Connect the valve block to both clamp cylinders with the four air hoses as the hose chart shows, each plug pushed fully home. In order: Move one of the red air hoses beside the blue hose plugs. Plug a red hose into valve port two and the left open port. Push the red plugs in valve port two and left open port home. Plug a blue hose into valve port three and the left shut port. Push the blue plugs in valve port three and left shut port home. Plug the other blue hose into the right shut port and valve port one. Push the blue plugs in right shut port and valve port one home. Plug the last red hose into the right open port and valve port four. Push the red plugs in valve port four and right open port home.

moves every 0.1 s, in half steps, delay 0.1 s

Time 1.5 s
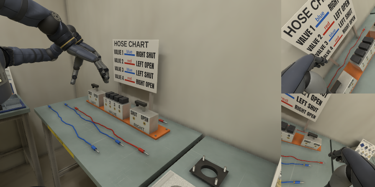C519 R452544398500600500593500537096t515488623i521606624m504606625r487607622l472604602e391471321 L417544516500600500407500463096t515512623i521394624m504394625r487393622l472396602e336533548

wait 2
Li501500500r500511501l500502501
Li502500500m501500500r500542494l502524507
Li502500500m502500500r502563467l506554496
Lr503551448l507561468
Lr502523457l505538455
Ll501510466
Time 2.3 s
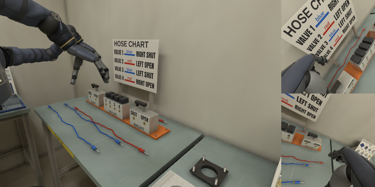C519 R452544398500600500593500537096t515488623i521606624m504606625r487607622l472604602e391471321 L417544516500600500407500463096t515512623i523394624m506394625r489457590l477451597e336533548

Ll500499484
Lr500500498
Lr500499496l501500496
Ri501500500r500489501l500498501
Ri502500500m501500500r500458494l502476507 Lr500500498
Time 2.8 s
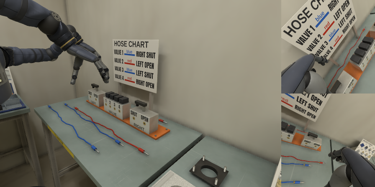C519 R452544398500600500593500537096t515488623i521606624m504606625r487607622l472604602e391471321 L417544516500600500407500463096t515512623i523394624m506394625r490460569l479461561e336533548

Ri502500500m502500500r502437467l506446496 Lr500500499
Rm502500500r503450448l507439468
Rr502477457l505462455
Rl501489465
Rl500500486
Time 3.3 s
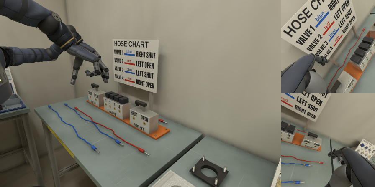C519 R452544398500600500593500537096t515488623i523606624m506606625r490540575l479538577e391471321 L417544516500600500407500463096t515512623i523394624m506394625r490460567l479461559e336533548

Rt500501500i501498501m500499500r500501495l500501494 Lt500499500i501502501m500501500
R508504505500498500500t500509501i500488501m500491500e512508499 L488500505500498500500t500491501i501512501m500509500
R521512510500496500500t500511501i500486501m500488500e530522501 L471502514500496500500t500488501i500514501m500512500
R539520517500494500500t500514501i500489500m500488500e548534502 L452506526500494500500t500486501i500511500m500512500
R550526522500492500500t500512500i500490499m500488500e555538511 L435506535500492500500t500489500i500510499m500512500
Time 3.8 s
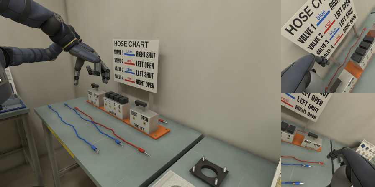C519 R454545399500600500592500538086t515496624i523594626m506598625r490540566l478539560e394473321 L414544517500600500408500462086t515504624i524406626m506402625r490460566l479461559e333533549

R558532525500490500500t500513500i500489500m500488500e552530523 L422506539500490500500t500490500i500511500m500512500
R562534527500488498500t500513500i500488500m500488500 L416508543500488500500t500488500i500512500m500512500
R564534530500488498500t500513500i500488500m500488500e551530533 L412508545500488500500t500488500i500513500m500512500
R566534530502488500500t500510500i500488500m500488500e554542527 L412508543500488502500t500489500i500512500m500512500
R564534528502488500500t500509500i500488500m500488500e548538530 L418508539498490502500t500490500i500512500m500512500
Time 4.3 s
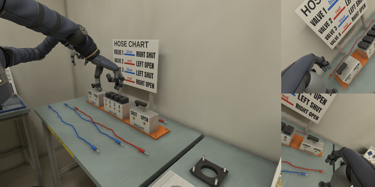C519 R470553406500600499588500547048t515515624i523577625m506580625r490540566l478539560e409482328 L393546528501600500412501453049t515486625i524423625m506420625r490460566l479461559e307532552

R558532525500490498500t500509500i500495500m500490500e539530533 L426506538498490500500t500491500i500505500m500510500
R546524522500492498500t500504500i500496500m500495500e530524529 L437506533500492500500t500492500i500504500m500505500
R535518515500494498500t500503500m500497500e522518522 L452504524500494500500t500496500m500503500
R521510510502496498500t500504499i500497499m500497499l501500499e513510513 L473502514t500500499
Rt501516496i499492498m500491497r500500497l501500498 L490500505t500492498i499505499m500506499r500500498l500500499
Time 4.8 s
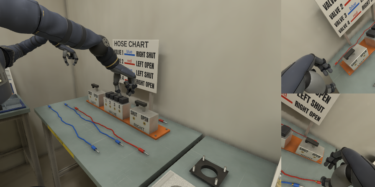C519 R484561412500600499584501555026t515526624i523566626m506567625r490540566l478539560e419490336 L374548537501600500416500446025t515473625i524434625m506434625r490460566l479461559e280526546

Rt500505499i500497499m500497499r500500499l500500499 Lt500499500i500501500m500501500r500500499l500500501
R500500498t501512497i499494499m500495498r500500498l500500498 Lt500492499i500504499m500503499r500500499l500500499
Rt499493502i501504501m500505502r500500501l500500501 Lt500502501i500498500m501497500r500500501l500500501
B500500496
Rt499491502 B500500486
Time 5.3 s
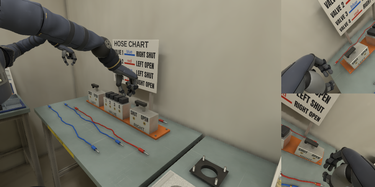C519 R485562413500600500583500555008t516537622i523560624m506561623r490540564l479539558e420491336 L373548538500600500416500445016t515468624i524438625m506437625r490460565l479461559e278525545

Rr500500501 B500500472
L504500496 B500500458
R501500494 B500500447
L502498496 B500500438
R500500496 B500500432
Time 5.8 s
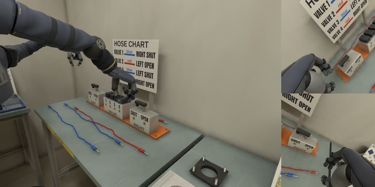C519 R484562392500600500589500545021t515529624i524565625m506565625r490540566l479539559e410491324 L388548530500600500410500456021t515471624i523435625m507434625r490460566l478461560e295525549

B500500428
B500500426
B500500427
B500500432
L500500500 B500500439
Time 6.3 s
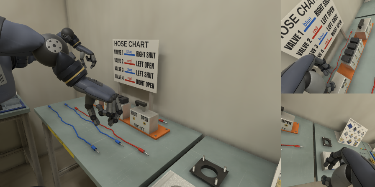C519 R473562347500600500598500519022t515529624i524565625m506565625r490540566l479539559e383491302 L418548506500600500402500482021t515471624i523435625m507434625r490460566l478461560e333525549

B500500448
B500500459
R500500504 L498500502 B500500472
L498500504 B500500486
R502498504 B505500497
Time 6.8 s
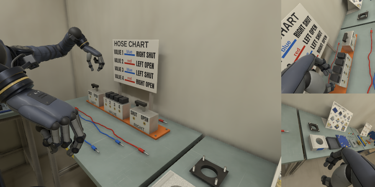C519 R459562320500600500600500501022t515528624i524565625m506565625r490540566l479539559e362491291 L433548486500600500400500500021t515471624i523435625m507434625r490460566l478461560e358525544

R502498504 B516500501
B531500501
B544500500
B553500500
B556500500
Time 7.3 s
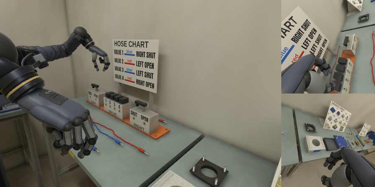C519 R469561318501600500600499500022t515528624i524565625m506565625r490540566l479539559e374491289 L445547484501600499400501500021t515471624i523435625m507434625r490460566l478461560e370525541

B553500500
B545500500
B533500500
B519500500
B506500503
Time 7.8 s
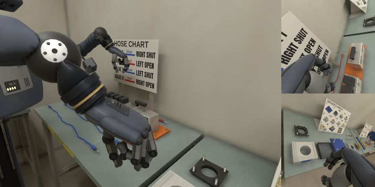C519 R496562312500600500600500500022t515528624i524565625m506565625r490540566l479539559e399491284 L472548478500600500400500500021t515471624i523435625m507434625r490460566l478461560e396525536

B500500510
L492498503 B499500521
L498500504500498500500 B499500533
R506502503 B500500544
R504502504 L502502502 B500500553
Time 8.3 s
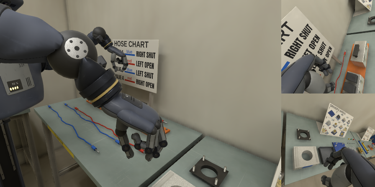C519 R502561320501600500600499506022t515528624i524565625m506565625r490540566l479539559e407491286 L467548485500600500400500494021t515471624i523435625m507434625r490460566l478461560e389525538

B500500560
R498498502 B500500566
L496498502 B500500572
R502500502 B500500576
B500500578
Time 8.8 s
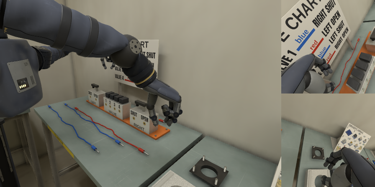C519 R518561357500600500596500529022t515528624i524565625m506565625r490540566l479539559e434491302 L445548509500600500404500471021t515471624i523435625m507434625r490460566l478461560e356525542

R500500502500498500500 B500500578
R498498500 B500500576
R498498498500500500500 B500500573
B500500569
B500500563
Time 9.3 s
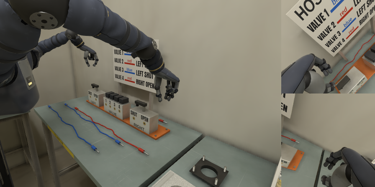C519 R524561407500600500583500556022t515528624i524565625m506565625r490540566l479539559e459491329 L411548531500600500417500444021t515471624i523435625m507434625r490460566l478461560e316525537

B500500555
R500500498 B500500546
R500500496 L502500498 B500500536
B500500526
B500500515
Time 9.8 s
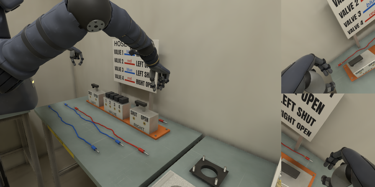C519 R520561440500600500570500571022t515528624i524565625m506565625r490540566l479539559e472491351 L385548539500600500430500429021t515471624i523435625m507434625r490460566l478461560e290525526

R502500496 L504500498
hold
hold
hold
R498500500
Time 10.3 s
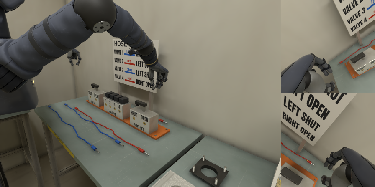C519 R519562443500600500568500573022t515528624i524565625m506565625r490540566l479539559e473491354 L382548540500600500432500427021t515471624i523435625m507434625r490460566l478461560e288525525

hold
hold
R492504477
R484508452
R474512430500502500500
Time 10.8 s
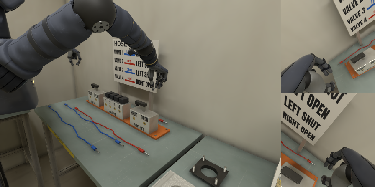C519 R518562442500600500568500573022t515528624i524565625m506565625r490540566l479539559e473491352 L382548540500600500432500427021t515471624i523435625m507434625r490460566l478461560e288525525

R469514413
R466516403
R464518401
R464520401498502500500
R464520401
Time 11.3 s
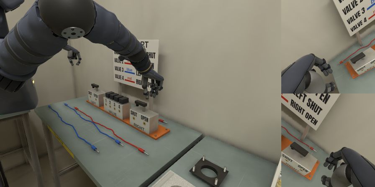C519 R510566418500600501569499573022t515528624i524565625m506565625r490540566l479539559e466496327 L382548540500600500431500427021t515471624i523435625m507434625r490460566l478461560e288525525

R466518407500502502500
R469516413
R471516419
R472516425e449686459
R472516425e442648479
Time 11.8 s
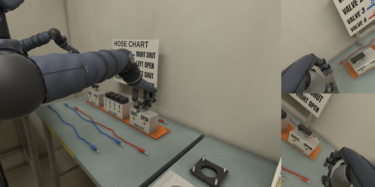C519 R501570394500600502570499571022t515528624i524565625m506565625r490540566l479539559e452530302 L381548540500600500431500427021t515471624i523435625m507434625r490460566l478461560e288525525

R471516417496502502500
R469514415496502500500
R476514426
R483512442
R491506467
